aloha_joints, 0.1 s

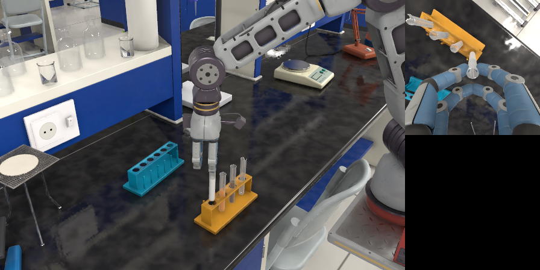R joints -43 21 103 0 57 -81, 641 359 1093, 0 0 -100, -57 82 -1, 8, tips 19 -11 145, 18 13 145, -18 5 142, -18 -5 142. Torso joints 455. Base. Camera 140 970 1655, 55 -66 -52, -77 -64 0
[-0.759, 0.360, 1.792, -0.007, 0.988, -1.415, 0.06, 0.019, -0.011, 0.145, 0.018, 0.013, 0.145, -0.018, 0.005, 0.142, -0.018, -0.005, 0.142, 0.455, 0.000, 0.000, 0.000]

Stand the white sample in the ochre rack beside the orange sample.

[-0.759, 0.382, 1.815, -0.007, 0.944, -1.415, 0.00, 0.019, 0.020, 0.125, 0.018, -0.031, 0.113, -0.018, -0.030, 0.116, -0.018, 0.030, 0.116, 0.455, 0.000, 0.000, 0.000]
